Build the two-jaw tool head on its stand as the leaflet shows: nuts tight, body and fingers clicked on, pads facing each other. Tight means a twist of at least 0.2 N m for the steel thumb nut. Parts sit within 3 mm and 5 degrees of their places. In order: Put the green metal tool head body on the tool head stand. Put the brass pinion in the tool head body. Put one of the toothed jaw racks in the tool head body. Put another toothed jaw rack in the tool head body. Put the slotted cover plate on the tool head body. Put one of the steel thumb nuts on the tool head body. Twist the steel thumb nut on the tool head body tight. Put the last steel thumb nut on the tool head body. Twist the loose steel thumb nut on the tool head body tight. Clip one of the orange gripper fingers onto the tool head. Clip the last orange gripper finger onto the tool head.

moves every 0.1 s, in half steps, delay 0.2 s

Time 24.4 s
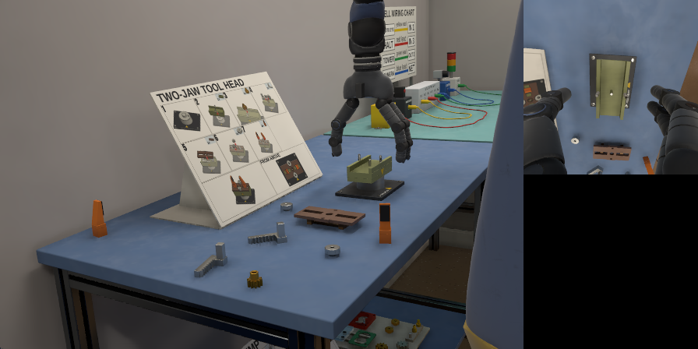C514 R554573565500600500583500445133t500421677i515576678m485577678e654451539

R463482432501534498500t500507500i500489500m500489500
R461486426498536499500t500507500i500489500m500489500
R460488424498536499500t500508500i500488500m500488500e468498502
R459488425500536500500t500509500i500488500m500488500e466496501
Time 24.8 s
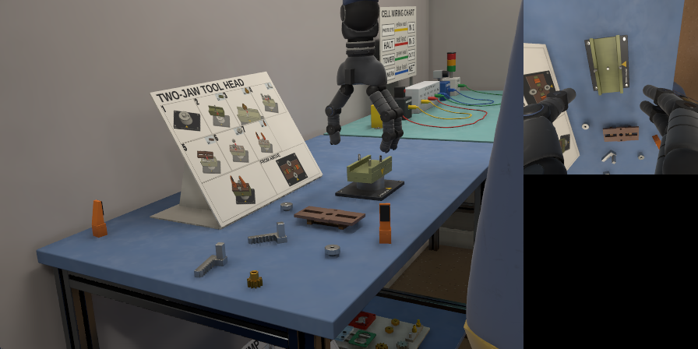C514 R548566554500600501571501429111t500429677i515562678m485562678e651447537

R458486425500536500500t500509500i500488500m500488500e463500501
R459488425498536499500t500509500i500488500m500488500e462502503
R459488425497536501500t500509500i500488500m500488500e461502502
R459488425499536502500t500509500i500488500m500488500e458486494
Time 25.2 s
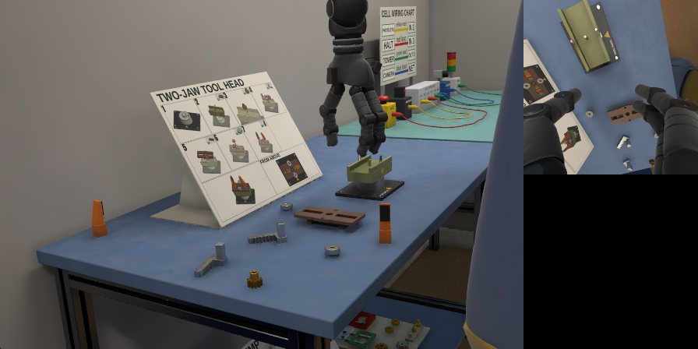C514 R540564539500600501548501412087t500439677i515549678m485549678e644446537

R459488425500536500500t500511500i500488500m500488500e452466484
R459488425498536499500t500512500i500488500m500488500e449474485
R456490424497536501500t500512500i500494500m500494500e450492492
R456494424499536502500t500512500i500495500m500495500e450504497
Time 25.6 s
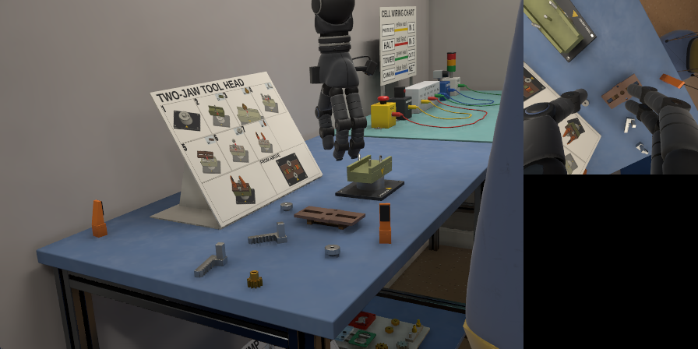C514 R531562523500600501523501403063t500450677i515535678m485535678e633442535

R454500418500536500500t500513500e441508497
R452506413498536499500t500502499i500497499m500497499e433510495
R451506412497536501500t500509498i500492498m500492498e431512494
R450508409499536502500t500502500i500499500m500499500e428514492
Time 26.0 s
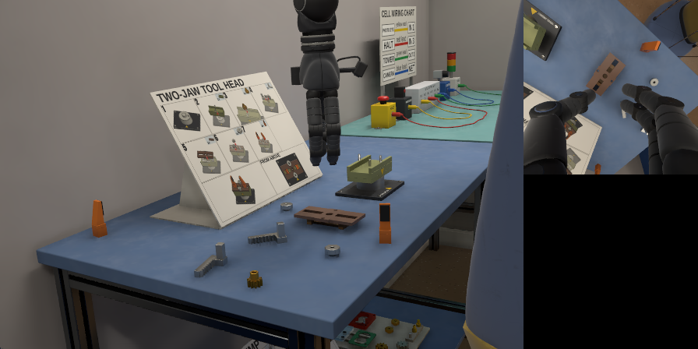C514 R523561509500600501498501400043t500463677i515528678m485528678e621440533

R452510410500534500500t500511498i500494499m500494499e424516490
R452512410500534500500t500501501i500503501m500503501e421518487
R451510412499536502500t500501501e425518484
R449510411499536502500t500498501i500504501e422518481
